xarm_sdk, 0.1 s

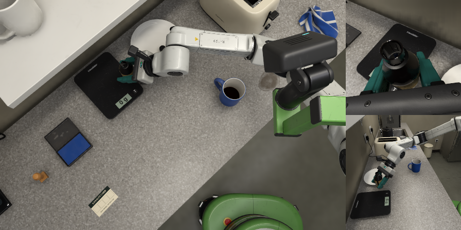R 625 608 114, 9 79 -61, 100 -7 5, 50. Camera 260 415 1059, 23 2 -97, 4 -100 -2
arm.set_servo_cartesian([625.3, 608.3, 114.1, 175.5, -52.2, 89.5])
arm.set_gripper_position(448)

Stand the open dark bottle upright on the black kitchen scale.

arm.set_servo_cartesian([622.1, 658.9, 101.0, 178.5, -53.1, 86.3])
arm.set_gripper_position(327)
